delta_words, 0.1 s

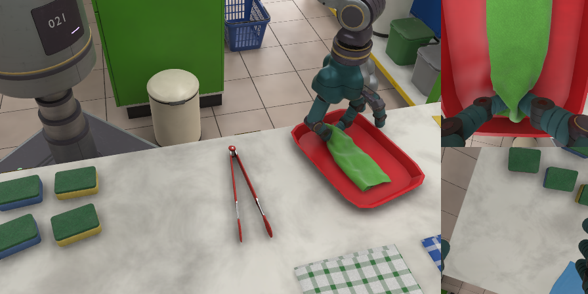R -495 520 303, 0 100 0, 79 0 62, 202, tips 0 -119 232, 37 116 235, 0 116 235, -37 116 235. L 295 767 790, 3 100 1, -88 3 -47, 8, tips 0 20 230, 37 -133 228, 0 -16 232, -37 -131 229. Camera 797, 0 72 69, 100 0 0

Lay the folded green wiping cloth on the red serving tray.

R right 0 tipaway 0t500500500i500500500m500500500r500500500 L down 3 tipaway 0 open 5t500503501i500489494m500498501r500487493
